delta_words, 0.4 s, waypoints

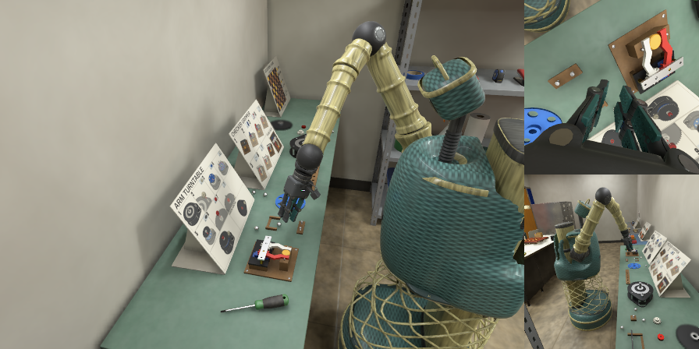R 76 776 958, -30 95 -12, -81 -32 -48, 22. Base. Camera 885, -1 53 84, 100 2 0

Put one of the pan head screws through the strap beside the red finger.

R right 34 down 25 away 45 tipaway 10 ccw 17 tipright 15 B500500500
